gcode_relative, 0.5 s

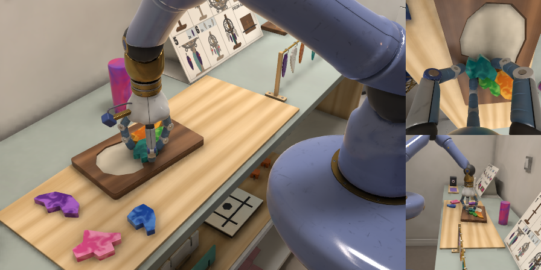R 500 100 50, 2 0 -100, 72 -70 1, 43, tips 0 -25 146, 40 23 147, -16 9 147. Base. Camera -28 638 640, 47 -65 -60, -81 -59 0

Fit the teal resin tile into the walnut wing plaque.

G91 G1 X0.7 Y-1.6 Z-0.4 A0.0 B0.0 C-0.5 S28.8
